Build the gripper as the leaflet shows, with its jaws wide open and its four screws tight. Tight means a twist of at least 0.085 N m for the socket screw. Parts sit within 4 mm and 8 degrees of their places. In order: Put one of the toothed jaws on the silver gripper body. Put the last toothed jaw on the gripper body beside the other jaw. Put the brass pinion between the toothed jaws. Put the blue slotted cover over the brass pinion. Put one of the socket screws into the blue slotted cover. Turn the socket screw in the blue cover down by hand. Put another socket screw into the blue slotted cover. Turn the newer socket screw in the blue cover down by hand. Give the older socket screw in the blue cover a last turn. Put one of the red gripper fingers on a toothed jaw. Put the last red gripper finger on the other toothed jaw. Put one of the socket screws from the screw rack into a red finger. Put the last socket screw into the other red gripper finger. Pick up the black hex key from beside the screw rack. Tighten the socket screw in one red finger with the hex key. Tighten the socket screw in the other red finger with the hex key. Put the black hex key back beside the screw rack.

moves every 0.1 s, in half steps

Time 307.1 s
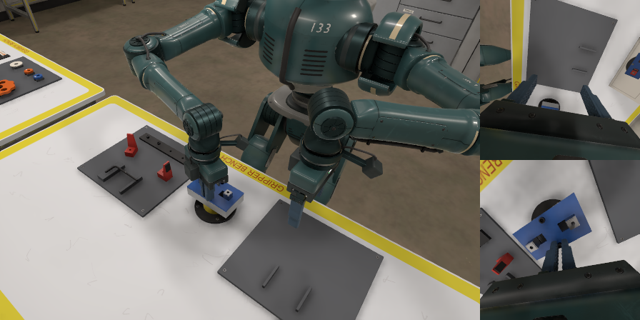C543 R486646375504600501556499417008e445588439 L535619347500600498441498420085e611572347

R500500500500514500500
R498500500500514500500
R498500500500510500500
R498500500500508500500
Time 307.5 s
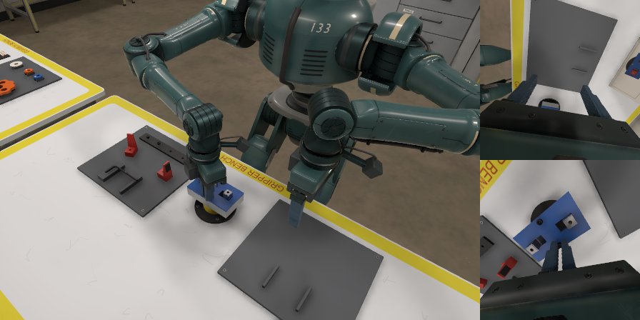C543 R486646375504600501549499413008e445589439 L535619347500600498441498420085e611572347

R498500500500506500500
R498500500500506500500
hold
R498500500500504500500
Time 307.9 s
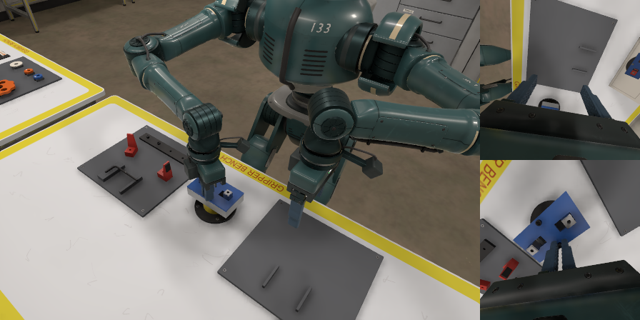C543 R486646375504600501546499411008e445589439 L535619347500600498441498420085e611572347

R498500500500506500500
R498500500500506500500
R498500500500506500500
R498500500500506500500
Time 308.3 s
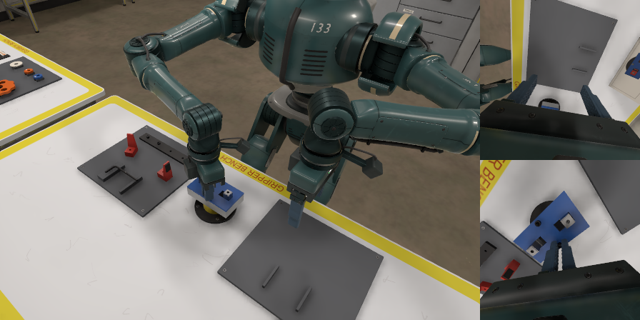C543 R486646375504600500543499410008e445589439 L535619347500600498440498420085e611572347

R498500500500506500500
R498500500500506500500
R498500500500506500500
R498500500500506500500
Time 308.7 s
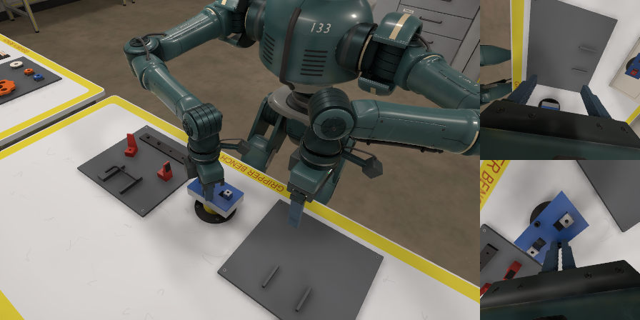C543 R486646375504600501539499408008e445589439 L535619347500600498440498420085e611572347

hold
R498500502500506500500
hold
R498500502500506500500
